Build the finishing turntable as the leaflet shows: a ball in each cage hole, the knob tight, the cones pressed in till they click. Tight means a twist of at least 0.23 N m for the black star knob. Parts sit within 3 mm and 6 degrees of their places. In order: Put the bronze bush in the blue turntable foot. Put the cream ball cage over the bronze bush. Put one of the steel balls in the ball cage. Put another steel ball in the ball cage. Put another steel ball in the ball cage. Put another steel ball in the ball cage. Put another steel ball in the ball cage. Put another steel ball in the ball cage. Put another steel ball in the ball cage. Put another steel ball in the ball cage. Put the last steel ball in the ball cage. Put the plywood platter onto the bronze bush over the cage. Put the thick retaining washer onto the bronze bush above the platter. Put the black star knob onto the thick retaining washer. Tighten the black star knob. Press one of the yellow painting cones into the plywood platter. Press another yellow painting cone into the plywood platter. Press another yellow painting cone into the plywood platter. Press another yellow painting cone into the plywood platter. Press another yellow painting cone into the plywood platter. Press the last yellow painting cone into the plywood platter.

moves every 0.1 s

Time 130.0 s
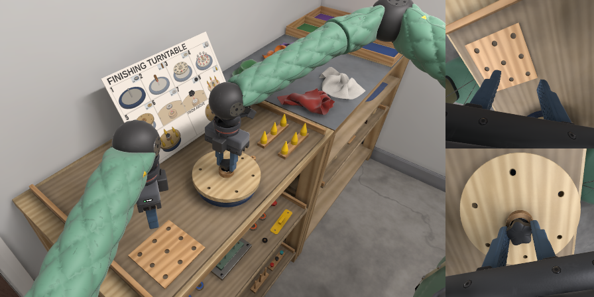C542 R503670422500600500578500438033e614586476 L460661373499600500471500596055e448619248

R501498499500511500500
hold
hold
R501498499500500500514
hold
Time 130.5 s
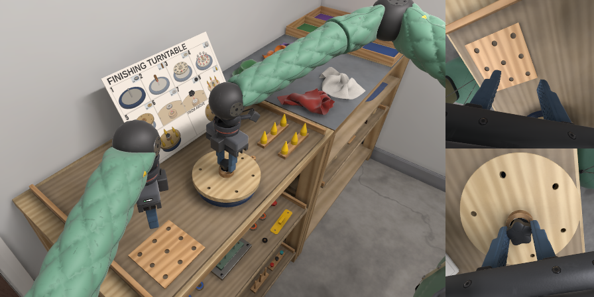C542 R503670422500600500571500430041e614586476 L460661373499600500471500596055e448619248

hold
R502498500
R502498500500496500500e495503498
R502499500500477500500e496505499
R501499500500457500500
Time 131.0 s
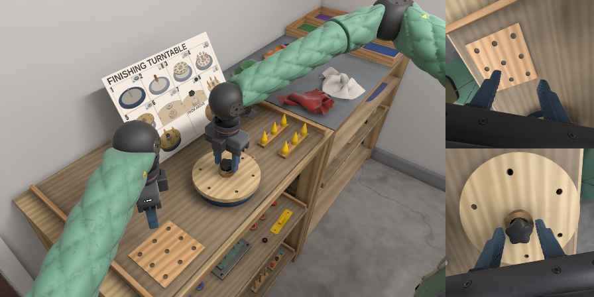C542 R503670422500600500586500449047e614585476 L460661373499600500471500596055e448620248

R501499500500448500500
R502498500500447500500e497513501
R502499500500447500500
R501498500500447500500e494512499
R501499499500448500500
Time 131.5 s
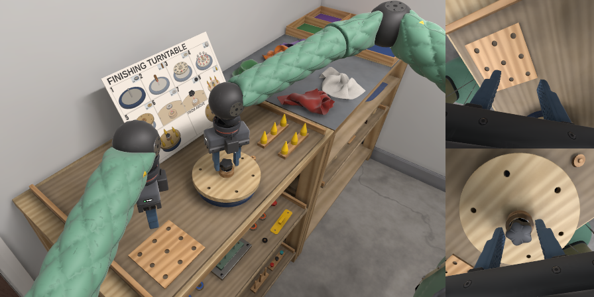C542 R503670422500600500590500545047e615591477 L460661373499600500471500596055e448620248

R501498499500446500500e495510499
R502499500500446500500
R502498500500447500500e495510499
R502499500500448500500
R501498500500447500500e495510499
